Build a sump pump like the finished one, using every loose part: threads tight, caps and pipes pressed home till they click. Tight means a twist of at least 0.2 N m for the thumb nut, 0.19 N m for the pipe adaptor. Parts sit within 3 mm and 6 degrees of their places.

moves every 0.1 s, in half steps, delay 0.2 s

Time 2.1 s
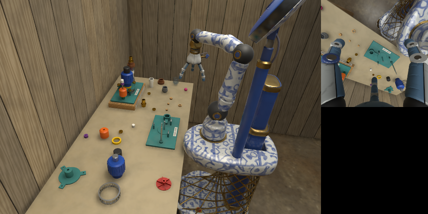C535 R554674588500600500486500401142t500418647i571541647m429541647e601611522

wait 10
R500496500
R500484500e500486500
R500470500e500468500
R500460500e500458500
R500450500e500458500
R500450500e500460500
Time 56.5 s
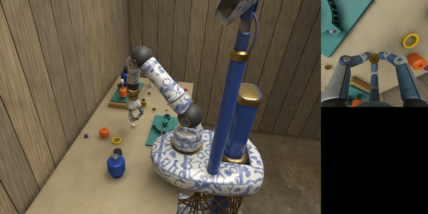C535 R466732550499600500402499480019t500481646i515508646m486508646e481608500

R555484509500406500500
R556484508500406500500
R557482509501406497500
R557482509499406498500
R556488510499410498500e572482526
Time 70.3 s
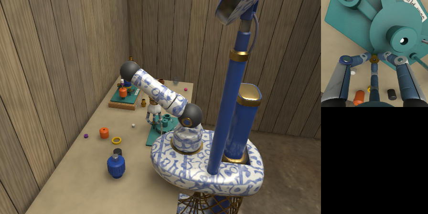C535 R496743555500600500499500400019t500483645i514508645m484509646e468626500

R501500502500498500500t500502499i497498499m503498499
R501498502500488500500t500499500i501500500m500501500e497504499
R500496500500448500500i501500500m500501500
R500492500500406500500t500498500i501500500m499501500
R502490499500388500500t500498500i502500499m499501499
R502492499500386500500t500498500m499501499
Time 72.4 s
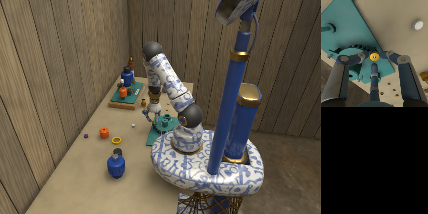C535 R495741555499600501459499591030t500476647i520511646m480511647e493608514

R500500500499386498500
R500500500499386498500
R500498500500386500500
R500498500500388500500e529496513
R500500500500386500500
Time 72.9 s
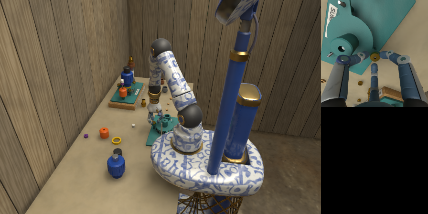C535 R495741555500600500400500504030t500476647i520511646m480511647e503605519

R499500498500386500500
R502500499500386500500
R500504500500386500500
R498508501500388500500
R500508500500388500500e525508518
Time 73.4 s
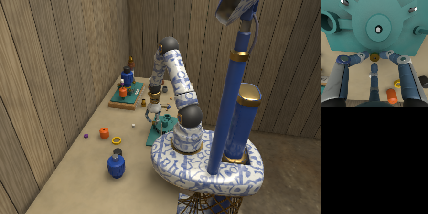C535 R496741555500600500451500413030t500476647i520511646m480511647e512605523

R500508500500394500500e522508517
R500504500500434500500
Ri502500501
Ri504500501
Ri505500501
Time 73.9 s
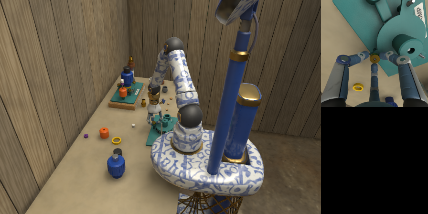C535 R495742555501600500532500405029t500476647i517512646m480511647e518607527

Rt500503500i500498501m503499500
Rt500505500i498497501m504498500
Rt500505500i497497500m505498500
Rt500502499i499498499m502499499
Rt500505497i493495496m508495496
Rt500507496i490494494m511494494
R500500500500508500500t500508496i488493493m513493493
R500500500500548500500t500508496i488493493m513493493
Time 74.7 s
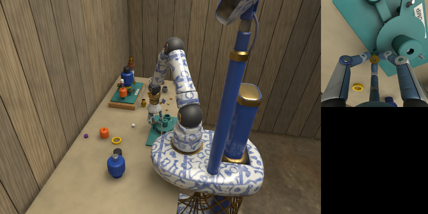C535 R496742555501600500532500405022t500481646i516509646m482510647e518607528

R500500500500592500500t500508496
R500498500500612500500t500509496i486494493m513492493
R500498500500614500500t500510496i484493492m515490492
R501500502500616500500t500512494i482492490m516489490
R501500502500614500500t500513494i481491489m517488490
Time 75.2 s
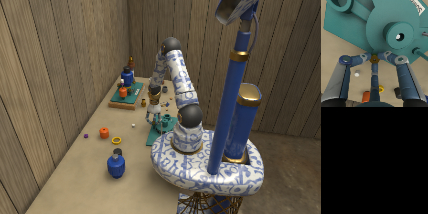C535 R496743555500600499474500403020t500483645i515508645m484510645e514606526

R500500500500614500500e462500481
R500500500500614500500i480491489
R500498500500616500500
R500498500500616500500
R501498502500614500500
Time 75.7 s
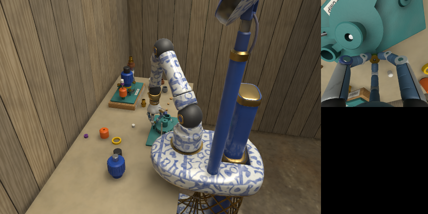C535 R495743554499600500402499480019t500483645i515508645m485510645e505606521

R501498502500612500500
R501500502500616500500
R503500501500616500500i479493489m515488491e459512479
R503498501500614500500
R503498501500614500500
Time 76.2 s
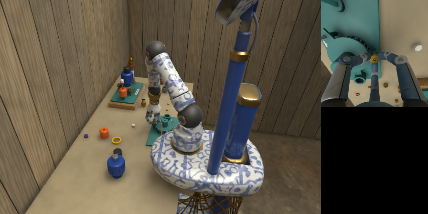C535 R495743555499600500438499578019t500483645i516508646m485510645e496608517

R503500501500614500500
R503500501500614500500
R503500501500616500500
R503500501500614500500
R502500499500614500500
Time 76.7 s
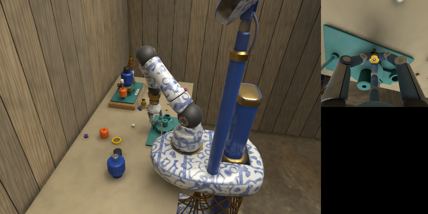C535 R495743555499600501542500591019t500483645i515509645m484509646e485612511

R502500499499616498500e462526476
R502500499499614498500i482492490m517490490
R502500499500614500500
R502498499500616500500
R502498499500614500500
